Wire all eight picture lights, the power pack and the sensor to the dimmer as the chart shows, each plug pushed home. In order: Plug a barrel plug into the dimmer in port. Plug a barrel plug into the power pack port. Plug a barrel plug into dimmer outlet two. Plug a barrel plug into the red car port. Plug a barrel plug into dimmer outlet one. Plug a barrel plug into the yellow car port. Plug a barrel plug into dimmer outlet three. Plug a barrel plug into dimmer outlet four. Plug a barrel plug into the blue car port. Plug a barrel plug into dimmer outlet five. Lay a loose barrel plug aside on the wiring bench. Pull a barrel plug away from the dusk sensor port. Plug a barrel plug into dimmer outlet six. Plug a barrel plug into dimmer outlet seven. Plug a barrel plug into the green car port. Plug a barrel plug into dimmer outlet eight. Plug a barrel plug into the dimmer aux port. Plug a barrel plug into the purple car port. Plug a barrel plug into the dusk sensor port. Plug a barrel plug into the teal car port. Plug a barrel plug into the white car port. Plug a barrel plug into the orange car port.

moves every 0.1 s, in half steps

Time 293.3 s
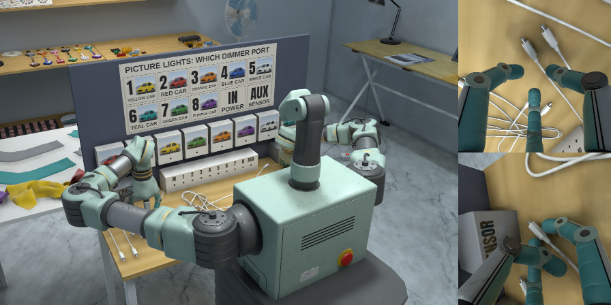C528 R563723658519577561477564427029t500529602i516510646m483509646e610657587 L434714550500600500402500520033t500525646i521488646m479488647e412657483

R500500498
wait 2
Ri500500501
hold
Ri500501501
Ri501502501
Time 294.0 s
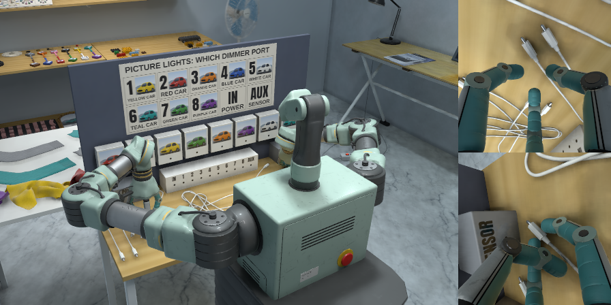C528 R563724658519577561477564427028t500529602i516509647m483509646e610658587 L434714550500600500402500520033t500525646i521488646m479488647e412657483

hold
Ri502503501
R500500498i502504500
R500502498i503505500
hold
Rm500501501
Ri502506502m500502501
Ri500505502m499503502
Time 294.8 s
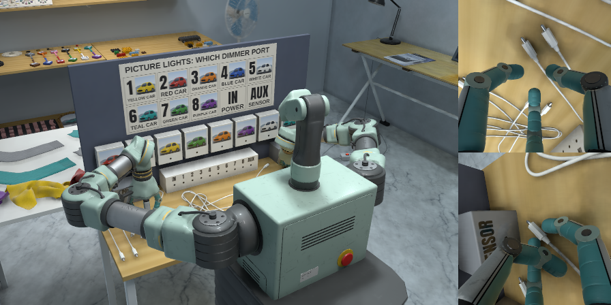C528 R563724658519577561477564427029t500529602i517510646m484509646e610658587 L434714550500600500402500520033t500525646i521488646m479488647e412657483

Ri497504501m499504502
Ri496503501m498505502
Ri496503501
Ri501499501m499501500
R500500498i504499501m499501499
Ri507499501m498502500
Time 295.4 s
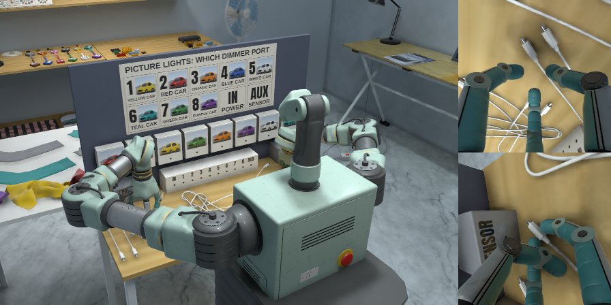C528 R563724658519577561477564427027t500529602i515508646m484508646e610658587 L434714550500600500402500520033t500525646i521488646m479488647e412657483

Rm498504500
R501496496m497505501
Ri502504500
hold
Ri495502500m502499501
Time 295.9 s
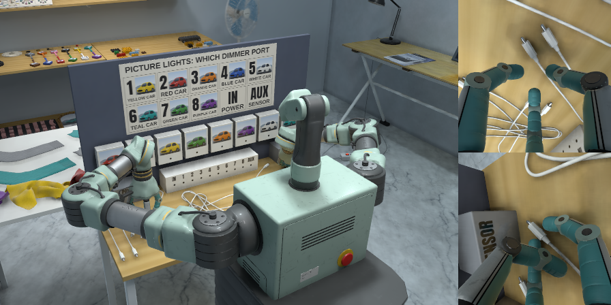C528 R563724658519577561477564427031t500529602i520509646m483510646e610658587 L434714550500600500402500520033t500525646i521488646m479488647e412657483

Rm503498500
Ri495502500
Rm502499500
hold
hold
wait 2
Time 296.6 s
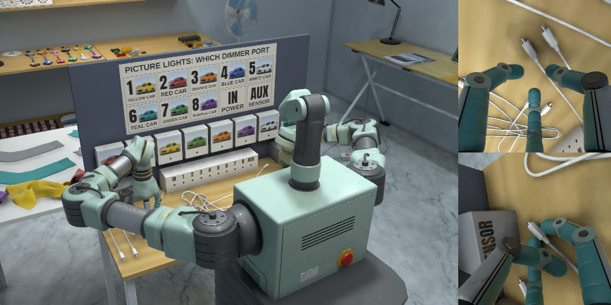C528 R563724658519577561477564427026t500529602i515509646m485508646e610658587 L434714550500600500402500520033t500525646i521488646m479488647e412657483

hold
hold
hold
R500494498
R500490498
R500484498
